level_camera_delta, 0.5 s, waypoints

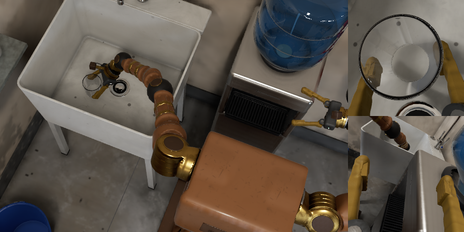R 481 1391 625, -91 19 36, 33 -18 93, 100. L -255 1827 896, -63 75 -19, -27 1 96, 81. Camera 1877, 4 92 39, 100 -5 0

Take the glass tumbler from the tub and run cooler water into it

R500500500500500500500 L501486499501492500476
